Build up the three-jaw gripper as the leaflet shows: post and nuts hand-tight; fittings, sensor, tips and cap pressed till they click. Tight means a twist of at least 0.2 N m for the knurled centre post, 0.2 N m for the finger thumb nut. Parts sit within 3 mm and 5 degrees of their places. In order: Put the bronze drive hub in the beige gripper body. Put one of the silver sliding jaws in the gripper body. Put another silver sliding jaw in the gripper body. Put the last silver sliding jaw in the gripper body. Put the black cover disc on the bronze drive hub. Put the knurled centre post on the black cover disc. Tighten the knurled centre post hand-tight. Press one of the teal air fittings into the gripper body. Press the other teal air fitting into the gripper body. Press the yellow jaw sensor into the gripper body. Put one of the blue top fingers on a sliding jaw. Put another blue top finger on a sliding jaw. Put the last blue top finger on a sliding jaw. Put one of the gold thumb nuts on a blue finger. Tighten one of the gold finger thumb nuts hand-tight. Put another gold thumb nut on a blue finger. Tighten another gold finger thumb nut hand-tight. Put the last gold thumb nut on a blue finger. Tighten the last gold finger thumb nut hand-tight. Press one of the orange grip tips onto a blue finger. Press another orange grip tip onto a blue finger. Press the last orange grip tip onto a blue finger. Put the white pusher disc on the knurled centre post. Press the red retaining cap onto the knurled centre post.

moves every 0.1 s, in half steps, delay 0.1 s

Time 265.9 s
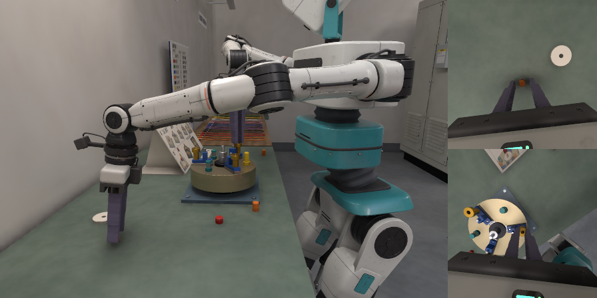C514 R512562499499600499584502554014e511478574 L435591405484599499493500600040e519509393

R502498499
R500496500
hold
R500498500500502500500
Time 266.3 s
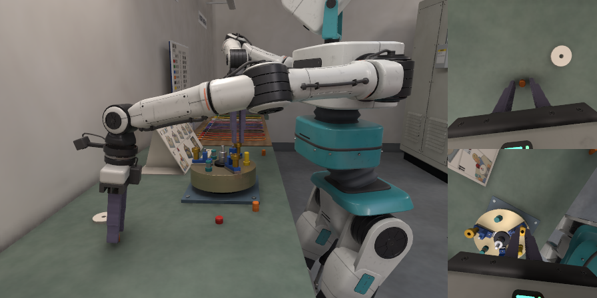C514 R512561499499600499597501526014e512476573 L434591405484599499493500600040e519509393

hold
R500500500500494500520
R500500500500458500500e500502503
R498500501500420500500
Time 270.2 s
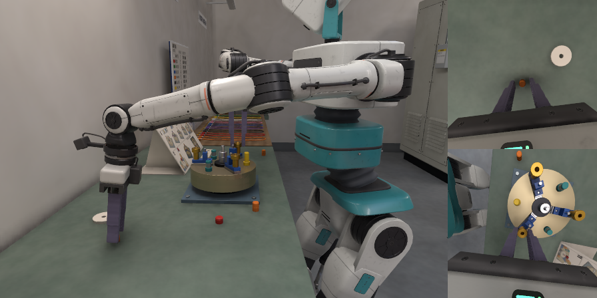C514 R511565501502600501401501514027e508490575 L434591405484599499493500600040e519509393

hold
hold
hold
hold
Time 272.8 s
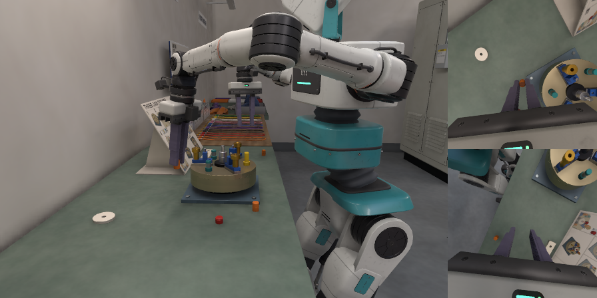C514 R524559562503599490403500476040e571507619 L466562457486599508551501586016e522489391

R565544592497488497500e641530475 L552460590502528499500
R567560582497490497500e635512462 L554462585502528499500
R560574568497492497500e610504460 L549468577500528500500
R544582546499492498500e575508465 L539478561500526500500
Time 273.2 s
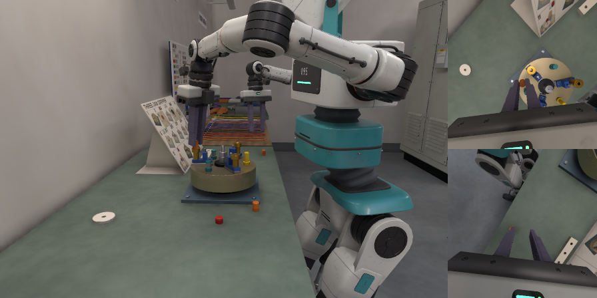C514 R538570580505599487405500468040e603515613 L478553477488599511568500573016e520483400

R526576528e539504478 L525490542502520499500
R512560514502496499500e516500491 L511504522502512499500
R504542505 L504514507500506500500
R500528500 L498516501
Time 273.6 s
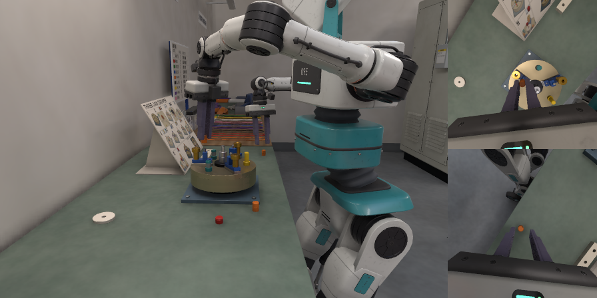C514 R543585585507599486407501464040e614515608 L483552485490599513577500564016e519482406

R502516499 L500512500
R500510500 L500508500
R500506500 L499506498
hold
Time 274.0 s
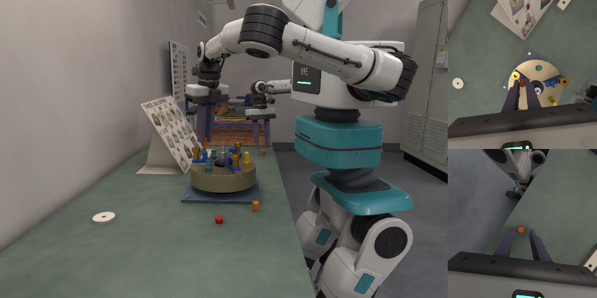C514 R543588585507599486407501464040e614515608 L483555485490599513578500563016e519483406

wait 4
L501500502
hold
L501502502
L501506502
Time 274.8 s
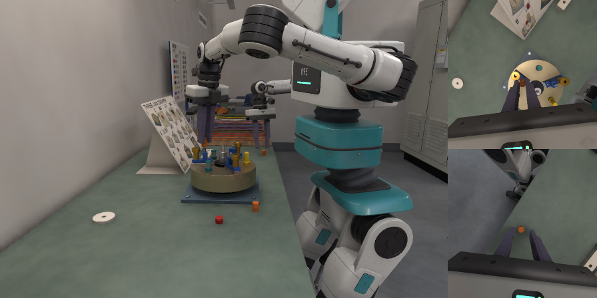C514 R543588585507599486407501464040e614515608 L483555485489599513578500563016e519483406

L501510502
L500510500
L500510500
L500512500
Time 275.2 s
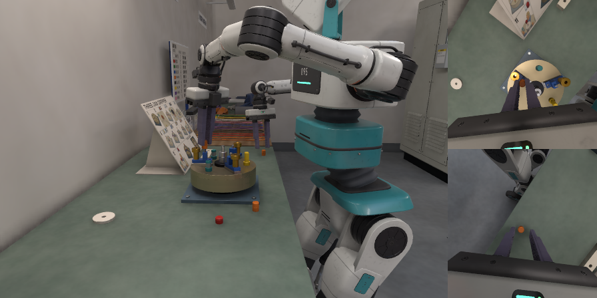C514 R543588585507599486407501464040e614515608 L483557485489599513578500563016e519484406

L500512500
L499514498
L500516500
L500518500
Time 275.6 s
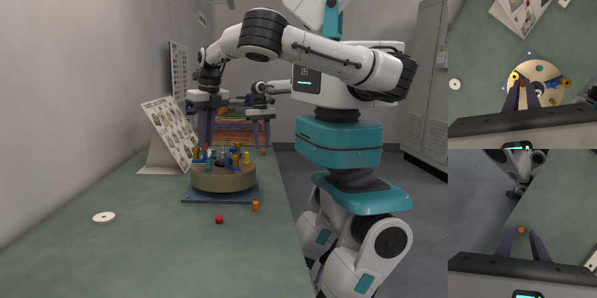C514 R544588585506599486407501464040e614515608 L483558485489599513578500563016e518485406

L500520500
L500522500
L500522500
L500526500
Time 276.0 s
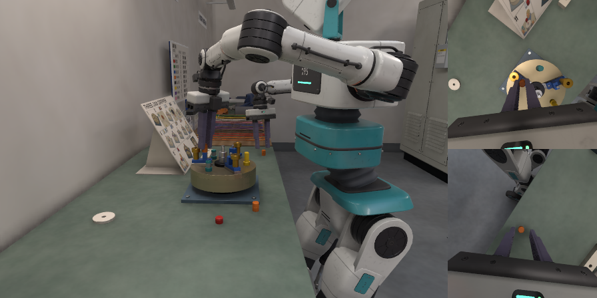C514 R544588585506599486407501464040e614515608 L483559485489599513578500563016e518485406

L498502501
L500502500
hold
L500502500
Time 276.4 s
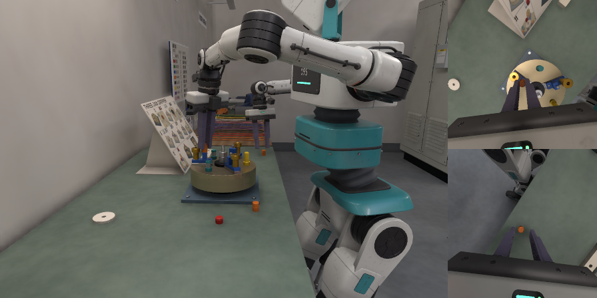C514 R543588585507599486407501464040e614515608 L483559485489599513578500563016e518485406

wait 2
L500502500500500500524
hold
L502502499
hold
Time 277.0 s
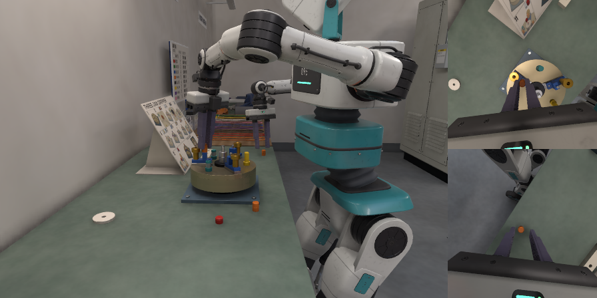C514 R543588585507599486407501464040e614515608 L483560485489599513578500563035e518485406

hold
hold
L498496501
L498484501
L499474498
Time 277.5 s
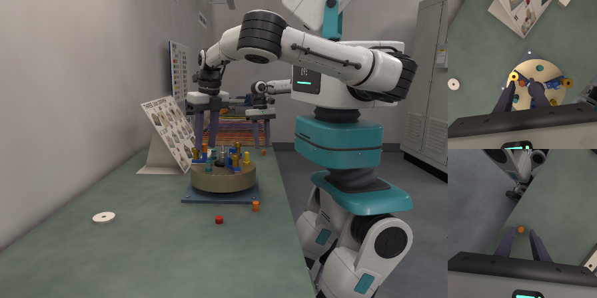C514 R543588585507599486407501464040e614515608 L483559485489599513578500563040e518485406

L499474490499504498500
L502482475499506498500
L506498448497510497500
L512516422496514495500
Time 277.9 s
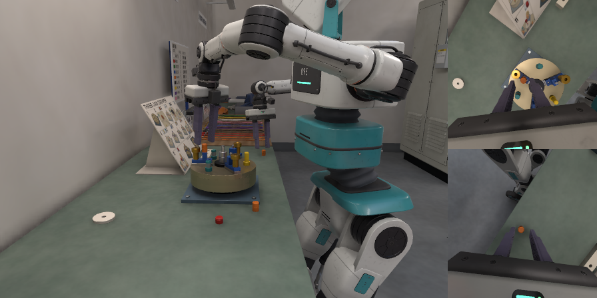C514 R543588585507599486407501464040e614515608 L483555483490599512579500561040e519483404

L528532403493516495500
L546540396493518495500
L564548402493520495500
L578552416492518494500
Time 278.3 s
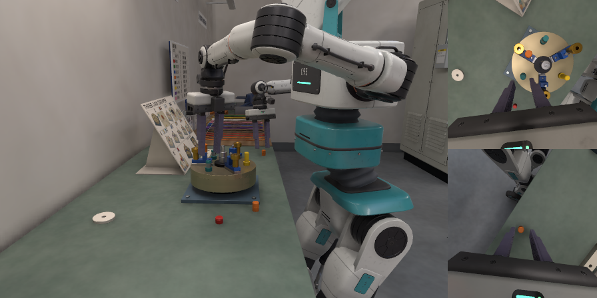C514 R543588585507599486407501464040e614515608 L489560463494599510586500551040e524487387

L589556432492518494500e536514443
L593560445490518495500
L588560462492516496500
L574556477495512497500
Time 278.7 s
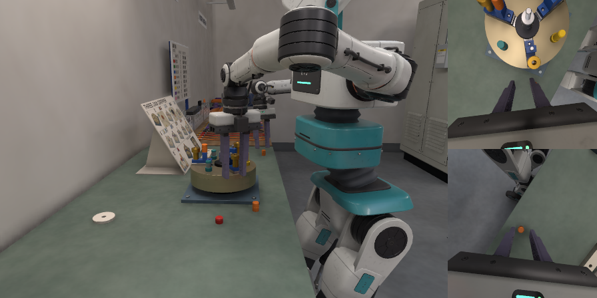C514 R543588585507599486407501464040e614515608 L508573448498600505592500539040e533491373

L549546487497508497500
L527538495497506497500
L510528499
L503518500
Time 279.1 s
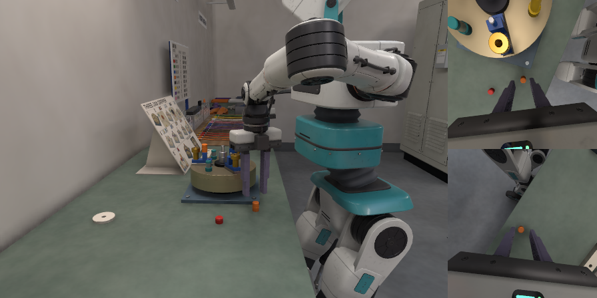C514 R543588585507599486407501464040e614515608 L519583444500600502595499532040e534496371

L500510500
L500506500
hold
hold
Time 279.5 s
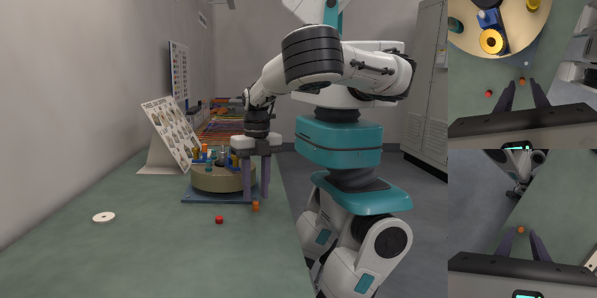C514 R543588585507599486407501464040e614515608 L520586444500600501595499532040e533497371

hold
L500502500
L500506500
L500508500
L500510500
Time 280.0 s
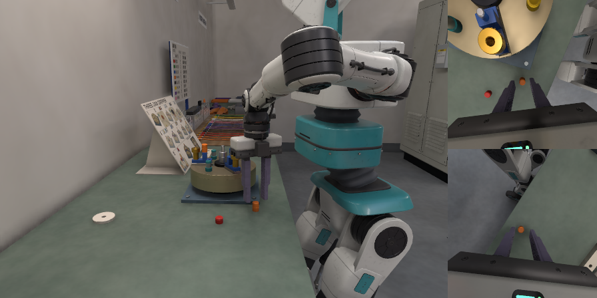C514 R543588585507599486407501464040e614515608 L520587444501600501595499532040e533497371

L498510501
L500510500
L500510500
L500510500
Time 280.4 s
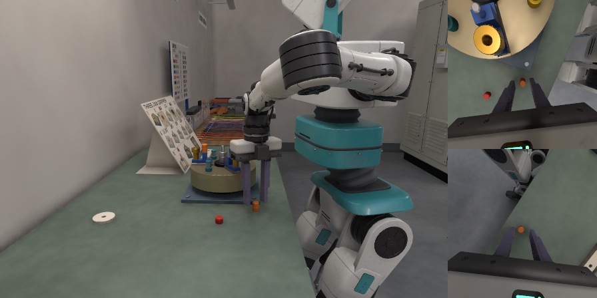C514 R543588585507599486407501464040e614515608 L520589444500600501595499532040e533499371

L500510500
L500510500
L500508500
hold
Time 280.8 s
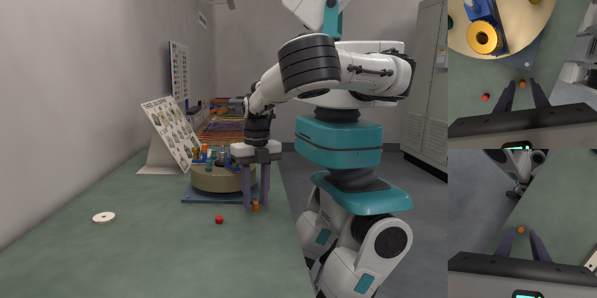C514 R543588585507599486407501464040e614515608 L520591444501600501595499532040e532500372

hold
hold
L500500500500500500460
hold
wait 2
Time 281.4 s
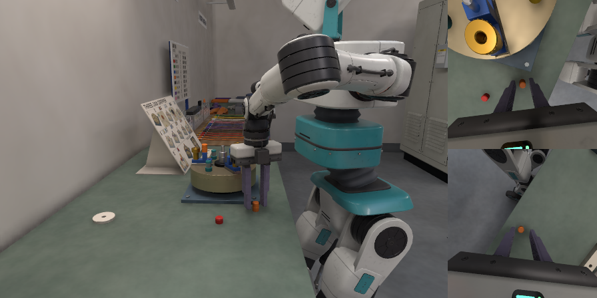C514 R543588585507599486407501464040e614515608 L520592444500600501595499532017e532500372

hold
hold
L500496500e500490500
L500482500
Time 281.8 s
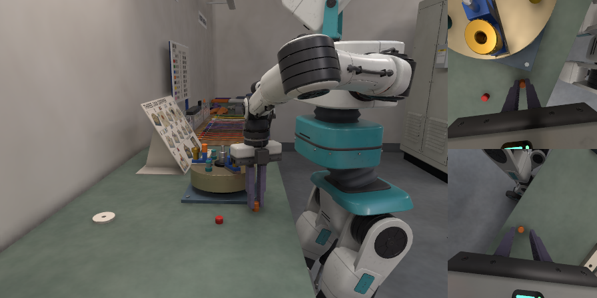C514 R543588585507599486407501464040e614515608 L520591444500600502595499532016e532500372

L498460501
L497432503
L492408509500498500500
L485390523499496498500
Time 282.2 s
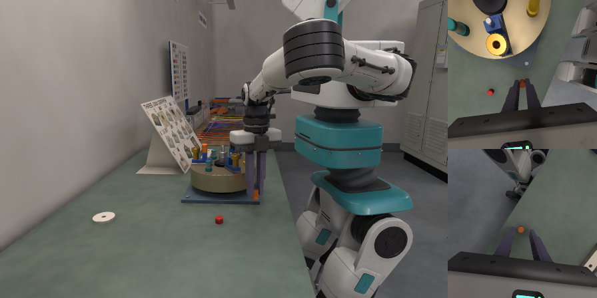C514 R543588585507599486407501464040e614515608 L519577445500600502595500532016e534492371

L477386541499496498500e488436536
L465396564499494498500e474440559
L454416578500492500500e464454578
L447444586500492500500e460470586
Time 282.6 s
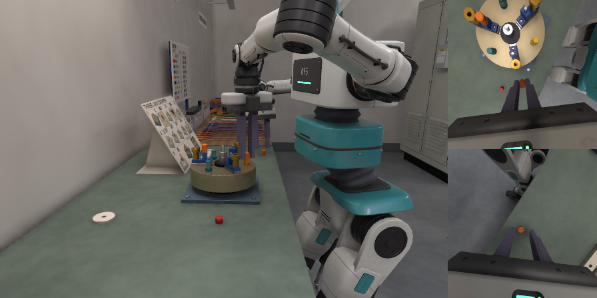C514 R543588585507599486407501464040e614515608 L512555458501600501593499537016e529480383

L451472581501494502500e463484581
L467498557501494502500
L480512532
L492520512
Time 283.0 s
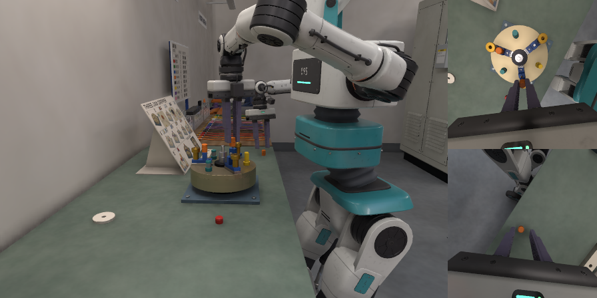C514 R543588585507599486407501464040e614515608 L504552470501600501592499540016e524478395

L497518503
L500514500
L500508500
hold
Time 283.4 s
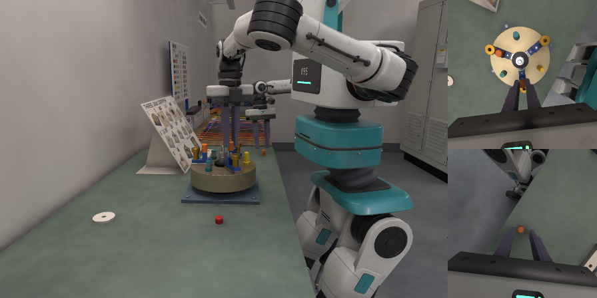C514 R543588585507599486407501464040e614515608 L504555471500600501592499540016e523480396

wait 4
R500502500
R503504497 L498502501
R506508498 L500502503
R506510498 L500504503
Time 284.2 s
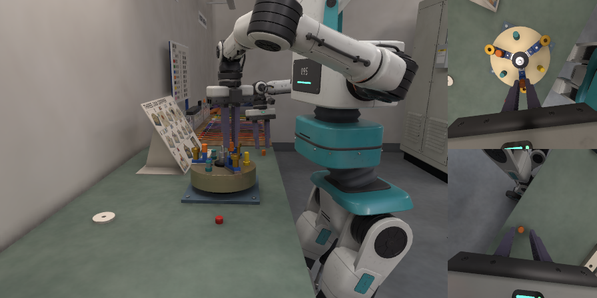C514 R544589585507599486407501464040e614515608 L503556471500600501591499540016e523480396

R506510498 L501506502
R503508497 L500510500
R502508499 L500510500
R500510500 L500510500
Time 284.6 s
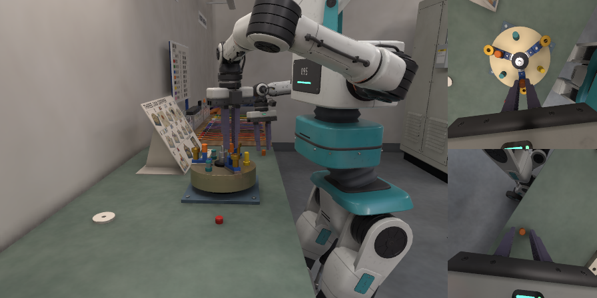C514 R545591585507599486407501464040e615514608 L504557471500600501591499540016e522481397

R500510500 L500510500
R500510500 L500512500
R498508501 L500514500
L500516500
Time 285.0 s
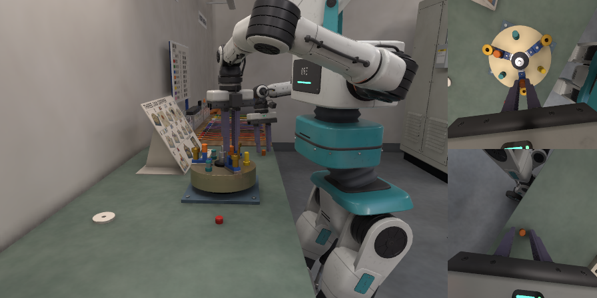C514 R545593585507599486407501464040e615514608 L504559471500600501591500540016e522482397

R500502500 L500518500
L500520500
L500520500
L500522500
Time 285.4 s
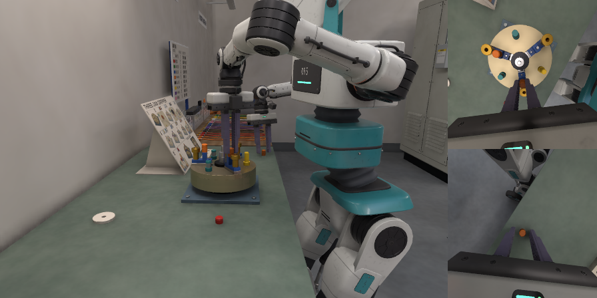C514 R545594585506599486407501464040e615514608 L504560471500600501591500540016e522482397

L498500501
hold
hold
hold
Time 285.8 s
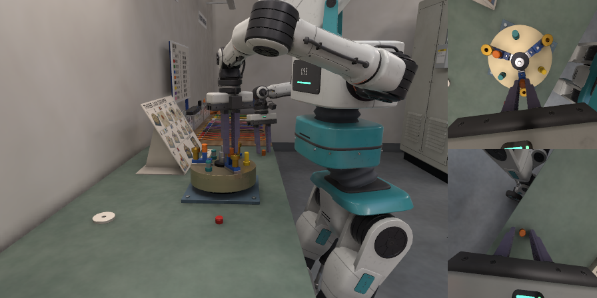C514 R545594585507599486407501464040e615514608 L503560472500600501592499540016e522483397

hold
hold
R500500500500500500460 L502500499500500500540
L502500499500498500540
L500500500500498500540
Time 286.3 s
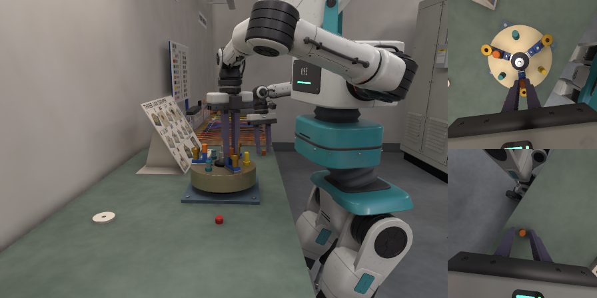C514 R545594585507599486407501464040e615514608 L504560471500600501591499540016e522482397

L499500498500500500540
L500500500500500500534
hold
hold
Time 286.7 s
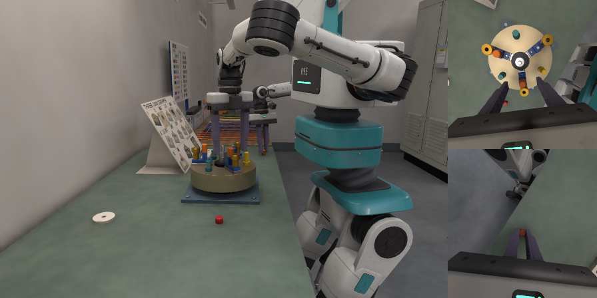C514 R545594585507599486407501464017e615514608 L504560471500600501591499541078e522482397

hold
R500498500 L500496500
R499490498500496500500 L500486500
R489480491500488500500 L496474498
R470470473500476500500 L488468495503494500500
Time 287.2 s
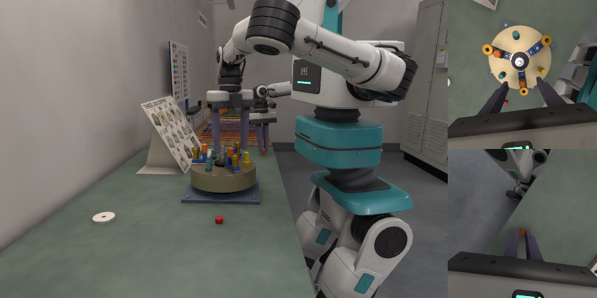C514 R545592584507599487408501462017e615514608 L504558471500600501591499541078e522482397

R449462452500466500500 L470470489507484502500
R435456429500460500500e376492545 L441476477510474505500
R428452412500456500500e348488540 L412484464512468508500
R429452403500456500500e328476522 L393496457513466510500
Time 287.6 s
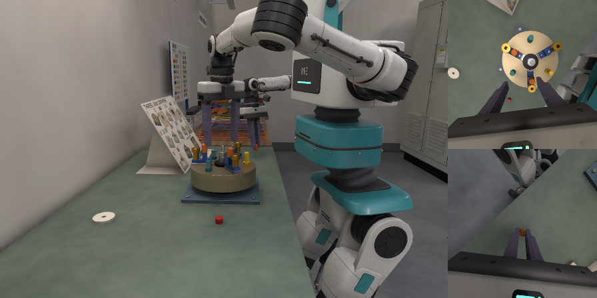C514 R533583572510599489421501439017e597513616 L494552468497600507584499554078e524480393

R435454398499458498500 L382508453512466511500
R439452394497458500500 L379518450510466512500
R445452392496458501500 L382530450510466512500
R450454388497458500500 L385540448509468514500
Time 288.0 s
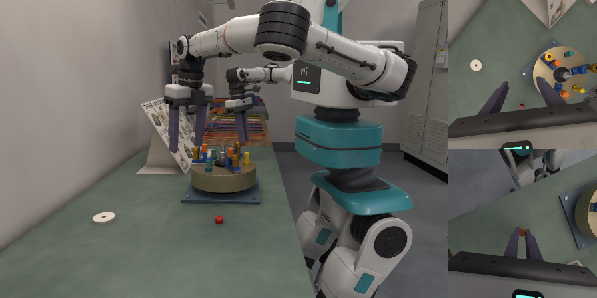C514 R517571547514599494448502414017e550502614 L465555456486598514565499576078e524487388

R456456386498458501500 L385548448509470514500
R463456385498458501500e378450412 L389554452507470515500
R470456384497458500500e395448400 L393560454504470515500
R476456382497456500500 L397566456504470515500
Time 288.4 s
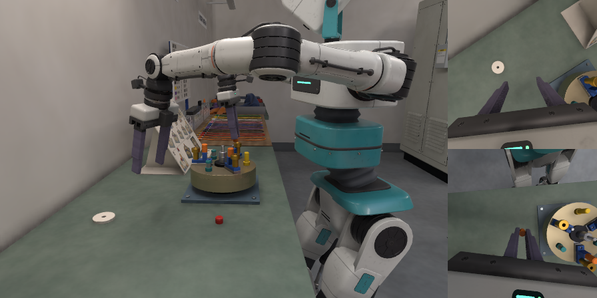C514 R509563525515599499474503403017e527494601 L443564446475596515549499587078e522494389

R482460382498456501500 L401572458504470515500
R491468390498458501500 L411574460504472515500
R499478409497462500500 L426566468504476515500
R502492441497470500500 L446552480500480513500
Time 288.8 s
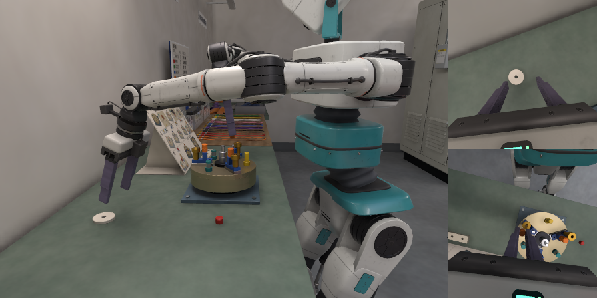C514 R506554498515599504510502400017e507486571 L421581435463592512527499596078e517508400

R503506469498480501500 L465538490501484510500
R501514489498490501500 L483526499501490507500
R500516497 L493518501
R500514500 L497510503
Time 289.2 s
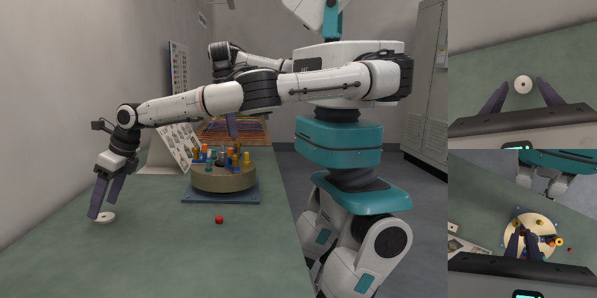C514 R507556493514599505519502402017e505487566 L417588433458590509520499598078e516512403

R498508501 L498506501
hold
hold
R500500500 L501500502
hold
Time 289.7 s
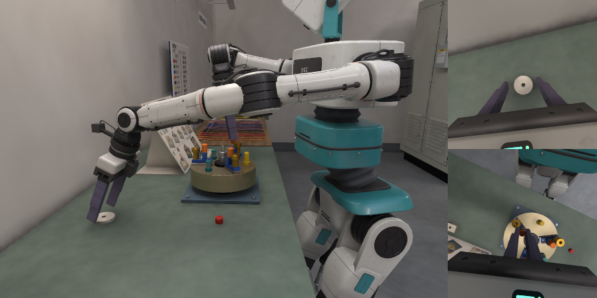C514 R507557493514599504519502402017e505487567 L417588433458590509520500598078e516513404

hold
hold
R500502500 L498502501
L498508501
R500504500e501494502 L500512503
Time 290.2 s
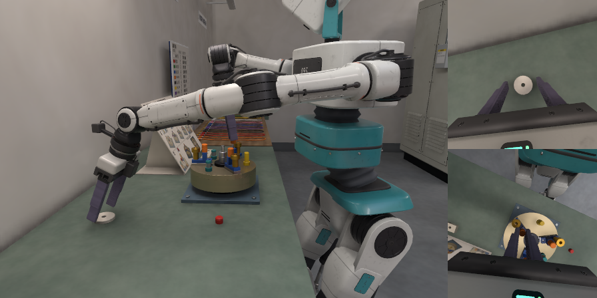C514 R507558493514599504519502402017e505488567 L416589433458590509520500598078e516513404

R500506500 L500510503
R500508500 L500510500
R500510500 L500510500
R500510500 L500508500
